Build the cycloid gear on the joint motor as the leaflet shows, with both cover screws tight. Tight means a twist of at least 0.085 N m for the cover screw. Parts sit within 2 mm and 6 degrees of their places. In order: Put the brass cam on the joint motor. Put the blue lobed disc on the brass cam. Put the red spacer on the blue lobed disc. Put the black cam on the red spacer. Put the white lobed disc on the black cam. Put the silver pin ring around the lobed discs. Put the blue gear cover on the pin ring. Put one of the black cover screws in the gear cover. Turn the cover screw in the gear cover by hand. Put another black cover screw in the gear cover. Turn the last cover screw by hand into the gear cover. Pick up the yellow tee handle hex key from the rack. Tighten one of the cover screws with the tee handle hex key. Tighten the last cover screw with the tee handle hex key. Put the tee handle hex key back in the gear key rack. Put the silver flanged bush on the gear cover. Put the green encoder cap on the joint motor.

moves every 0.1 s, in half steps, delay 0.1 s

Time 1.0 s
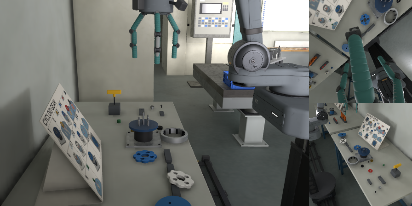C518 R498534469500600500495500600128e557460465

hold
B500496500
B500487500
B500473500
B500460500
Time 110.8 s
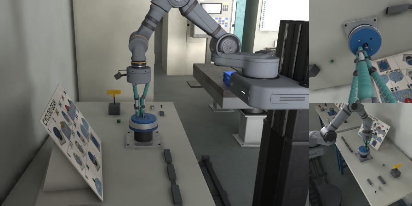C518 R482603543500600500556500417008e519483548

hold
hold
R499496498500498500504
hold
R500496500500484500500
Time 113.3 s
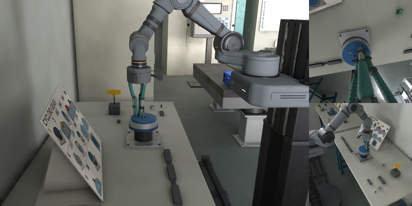C518 R482603543500600500441500581012e521485550

R500500500498398501500
R500500500498398501500
R500498500500398500500
R499500498500398500500
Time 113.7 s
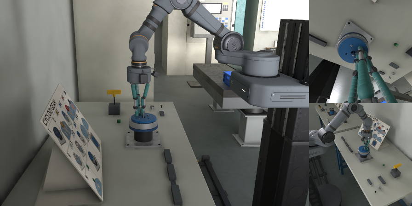C518 R482603543500600499400500509012e521485551

R500500500500398500500
R501500502500398500500e507506501
R499498503500398500500
R500500500500406500500
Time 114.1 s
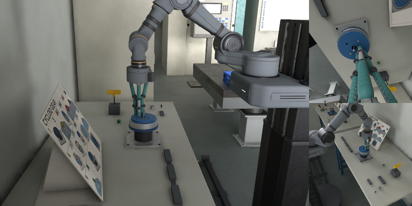C518 R482603543500600500422500438012e522486551

R500498500500420500500
R501502502500446500500
R500500500500476500500
R500500500
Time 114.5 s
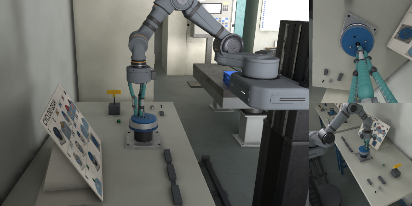C518 R482603543500600500468500405012e522486551

hold
hold
hold
R500502500500500500494
hold
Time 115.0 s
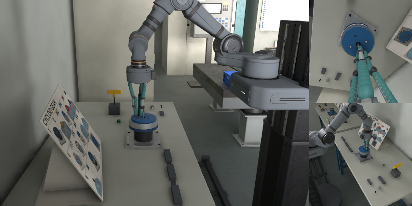C518 R482603543500600500471500404012e522486551

hold
hold
hold
R499500498500500500497
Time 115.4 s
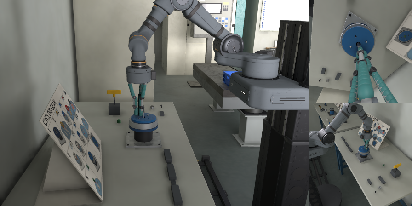C518 R482603543500600500471500404008e522486551

R499500498500504500500
R499500498500526500500
R499500498500554500500
R499500498500580500500
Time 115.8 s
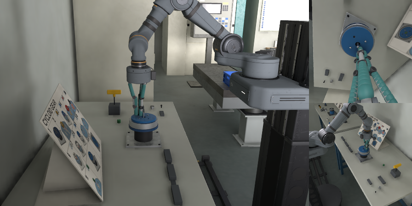C518 R482603543501600500458500409008e522486550

R499500498500594500500
R499500498500600500500
R499500498500602500500
R499500498500602500500
